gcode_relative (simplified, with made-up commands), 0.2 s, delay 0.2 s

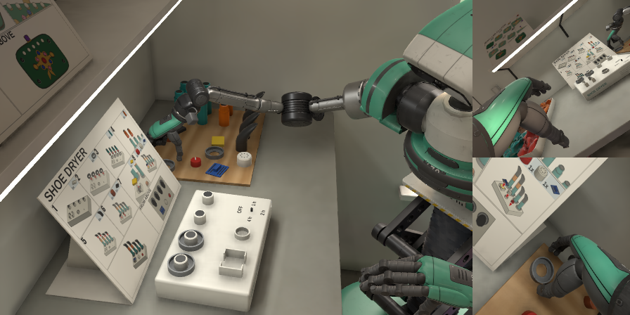R 624 -538 46, 0 0 -100, 91 -42 0, 72, tips 15 3 125, 24 90 126, 6 90 125, -10 40 66, -22 39 59. L 553 246 192, 41 -46 -79, -53 59 -62, 96, tips 15 12 123, 21 -106 124, 4 -106 125, -13 -107 122, -28 -104 102. Base. Camera 1053 578 806, -43 -72 -54, -86 51 1

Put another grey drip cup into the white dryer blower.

T1 G91 G1 X0.2 Y-0.2 Z-3.4 A0.0 B0.0 C0.0 S71.9
